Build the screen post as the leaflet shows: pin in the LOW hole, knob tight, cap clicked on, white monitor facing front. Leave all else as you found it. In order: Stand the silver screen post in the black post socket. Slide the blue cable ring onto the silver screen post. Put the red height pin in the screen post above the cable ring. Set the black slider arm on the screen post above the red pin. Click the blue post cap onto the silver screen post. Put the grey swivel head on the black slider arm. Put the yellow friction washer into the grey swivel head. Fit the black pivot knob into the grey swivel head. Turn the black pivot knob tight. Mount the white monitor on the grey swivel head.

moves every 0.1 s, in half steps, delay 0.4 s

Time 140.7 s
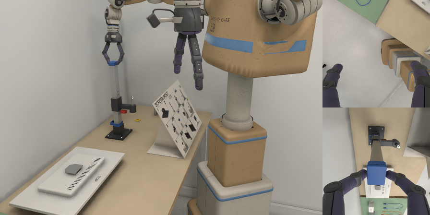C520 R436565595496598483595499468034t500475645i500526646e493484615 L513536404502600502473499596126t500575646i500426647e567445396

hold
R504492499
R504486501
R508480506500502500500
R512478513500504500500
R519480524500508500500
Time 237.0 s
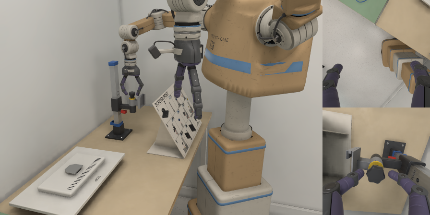C520 R457604585496600499402497522045t500469646i500531647e495517620 L513552404502600502473499596126t500575646i500426647e567461396

R502496499502404499500e496488493
R502496499502404499500
R504496499502404499500
R504496499502404499500
R504498501504404499500
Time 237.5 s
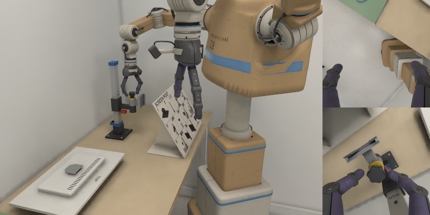C520 R458604586498600498426497433045t500469646i500531647e495515620 L513552404502600502473499596126t500575646i500426647e567461396

R502496499504404501500e493486490
R502496499502402501500
R502498499502404499500
R502498499502404499500
R502496499502404499500
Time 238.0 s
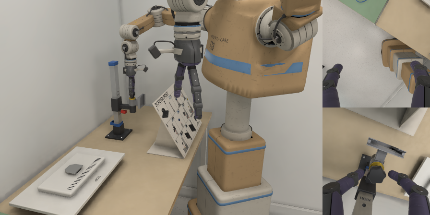C520 R459604586500600500508500400045t500469646i500531647e494512619 L513552404502600502473499596126t500575646i500426647e567462396

R504498499502406499500e496486493
R502498499502406501500
R502496501502402501500e499498498
R504496501502402499500
R504496499502408499500
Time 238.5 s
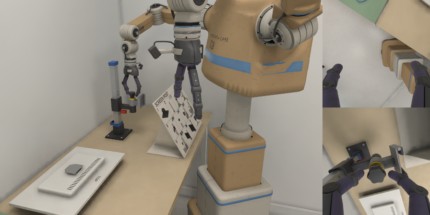C520 R458604587500600501584501445045t500469646i500531647e494510618 L513552404502600502473499596126t500575646i500426647e567461396

R502496499502428499500
R502498499502452499500
R502498499501478502500
hold
R502496501500500500500
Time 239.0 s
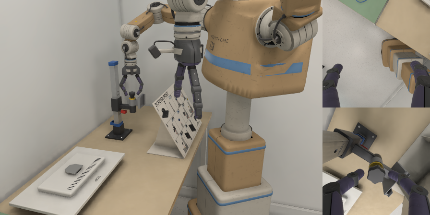C520 R458604587498600502595501530045t500469646i500531647e494508618 L513552404502600502473499596126t500575646i500426647e568462396

hold
hold
Rt500506500i500495500
hold
Rt500506500i500495500
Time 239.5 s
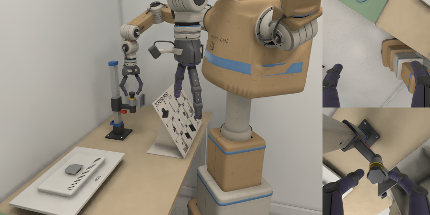C520 R457604587498600502590501544045t500469646i500531647e494508618 L513552404502600502473499596126t500575646i500426647e568462396

Rt500506500i500495500
Rt500506500i500495500
Rt500501500i500495500
Rt500507497i500491497
Rt500520492i500473489
Rt500531484i500459477
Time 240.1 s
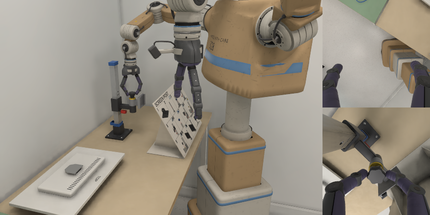C520 R457604587498600502590501544031t500477647i500524647e494508618 L513552404502600502473499596126t500575646i500426647e568462396

Rt500533482i500456473
R504496499t500533483i500456474
hold
Rt500532484
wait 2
R504496499500514500500
R504498499500532500500
R504498499498552501500
R504498499498568501500
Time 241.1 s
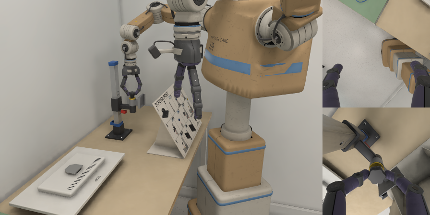C520 R457605587498600502590501544026t500480645i500522646e494508618 L513552404502600502473499596126t500575646i500426647e568462396

R504498499498574501500
R504498499498574501500
R503498497498574501500
R503498497498572501500
R503498497498574501500e497504497
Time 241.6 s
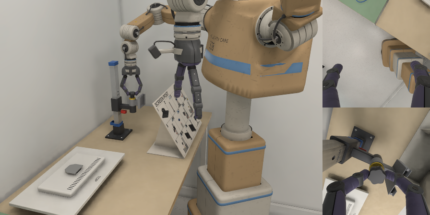C520 R458605587499600502600501501026t500480645i500522646e494509618 L513552404502600502473499596126t500575646i500426647e568462396

R503498497498574501500
R503498497498574501500
R504498499500574500500
R502498499500574500500
R501498498498574501500
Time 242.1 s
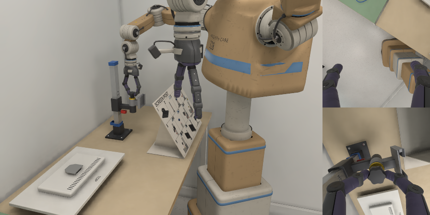C520 R458605587500600501581501442026t500480645i500522646e494511619 L513552405502600502473499596126t500575646i500426647e567462396

R502498499498574501500e498502499
R502498499498574501500
R501498498498572501500
R500498500498574501500
R500498500498574501500
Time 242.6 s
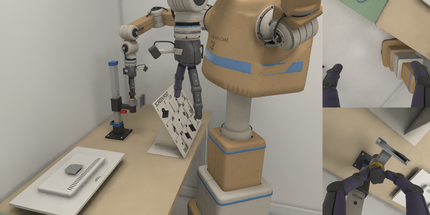C520 R459605586500600500524500403026t500480645i500522646e494514619 L513552404502600502473499596126t500575646i500426647e567462396

R502498499498574501500
R502498501499574502500
R502498501499574502500t500531484i500455473e496500499
R502498501498574501500
R502498499498574501500e494496495
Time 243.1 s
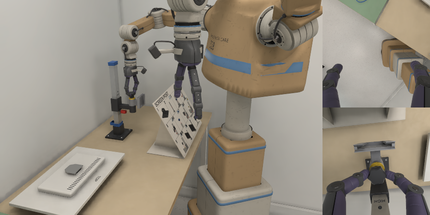C520 R459605586499600499455498411026t500480645i500522646e495515620 L513552404502600502473499596126t500575646i500426647e567462396

R502498499498574501500
R502498499498574501500
R502498501498574501500e495502497
R502498501498572501500
R502498499498556501500
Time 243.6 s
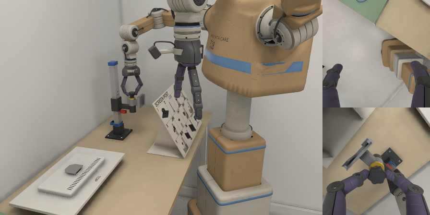C520 R458605585497600499406497467026t500480645i500522646e495515620 L513553404502600502473499596126t500575646i500426647e567461396

R502498499500542500500
R502498499500524500500
hold
hold
Rt500524489i500464482
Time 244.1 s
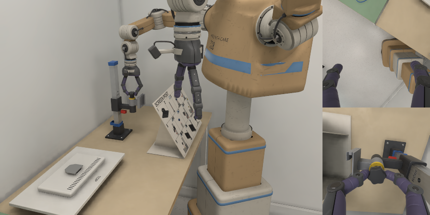C520 R458605585496600499404497528026t500480645i500522646e495516620 L513552404502600502473499596126t500575646i500426647e567462396

Rt500509497i500487496
Rt500499500i500501500
Rt500497500i500503500
Rt500496500i500504500
Rt500492500i500507500
Rt500492500i500505500
Rt500495500
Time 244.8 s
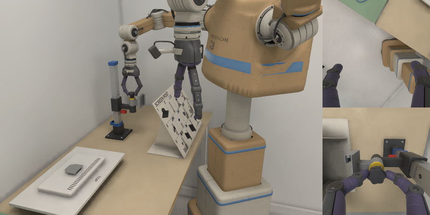C520 R458605585496600499406497534029t500478646i500523646e495517620 L513552404502600502473499596126t500575646i500426647e567462396

Rt500499500
hold
hold
R504496501500484500500
R502494501500464500500
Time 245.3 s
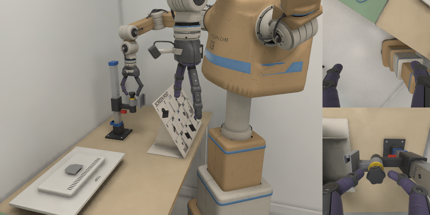C520 R457605585496600499406497534045t500468646i500530646e495517620 L513552404502600502473499596126t500575646i500426647e567462396

R502494499502438499500
R502496499502416501500
R502496499502406501500e495488497
R502496501502404499500
R502496499502404499500
R502498499502404499500
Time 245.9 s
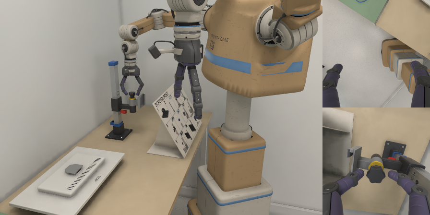C520 R458604585497600499400497508045t500469646i500530646e495516620 L513552404502600502473499596126t500575646i500426647e567462396

R504498499504402499500e493490490
R504496499502404499500
R502496499502402499500
R502498501502402501500
R504498499502404501500e496488493
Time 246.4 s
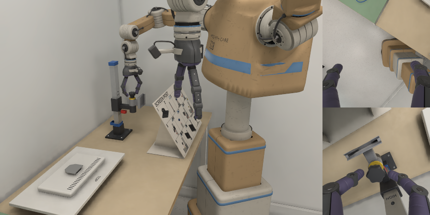C520 R458604586498600498432498427045t500469646i500530646e495514620 L513552404502600502473499596126t500575646i500426647e567462396

R504498499502404499500
R502496501502404499500
R504496501502404499500
R504496499504404501500
R502496499502402501500e495486491
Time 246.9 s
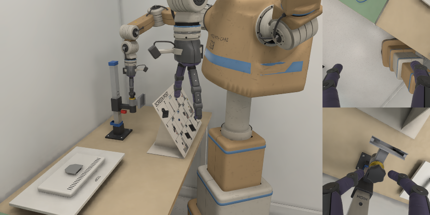C520 R459605586499600500517500401045t500469646i500530646e494511619 L513552404502600502473499596126t500575646i500426647e567461396

R502498499502402499500
R502496499502404499500e496500495
R504496499502406499500
R504498501502408501500
R502498499502430501500
